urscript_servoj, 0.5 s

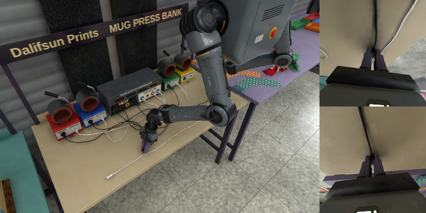R joints -21 29 -25 100 -7 -74 123, 243 -300 821, 3 -26 -97, 99 12 0, 13. L joints -36 -2 14 100 28 -59 59, 138 440 820, -5 35 -93, -99 -11 1, 13. Torso joints 638. Base. Camera -450 789 1730, 59 -46 -66, -61 -79 0
servoj([-0.3743, 0.5147, -0.4377, 1.7417, -0.1161, -1.2893, 2.1550]) # right
rq_move(220) # right
servoj([-0.6344, -0.0318, 0.2480, 1.7492, 0.4914, -1.0383, 1.0291]) # left
rq_move(219) # left
set_torso([0.638])
set_base([0.000, 0.000, 0.0000])

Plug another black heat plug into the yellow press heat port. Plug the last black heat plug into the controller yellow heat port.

servoj([-0.3835, 0.5150, -0.4161, 1.8836, -0.1637, -1.3994, 2.0984]) # right
rq_move(255) # right
servoj([-0.6936, 0.0832, 0.0877, 1.9222, 0.6408, -1.1512, 0.9431]) # left
rq_move(255) # left
set_base([0.000, 0.000, -0.0003])
